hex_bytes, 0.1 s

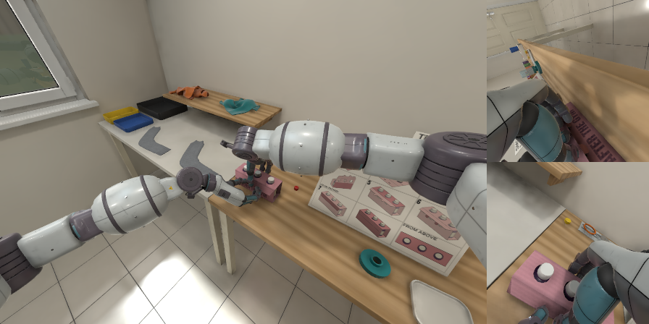R 60 512 553, -3 100 -4, 61 5 79, 72, tips 21 13 153, 30 105 155, 6 105 155. L 23 524 508, 59 34 73, -70 -24 67, 42, tips 20 -27 153, 30 -89 155, 6 -90 154. Base. Head 9 38. Camera 583, 0 61 79, 100 0 0

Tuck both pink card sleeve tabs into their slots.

8008008007EA8078048DF80181B8008007F28038008008007FE802807800800800A5E80F801802800800800800800800800800800800800
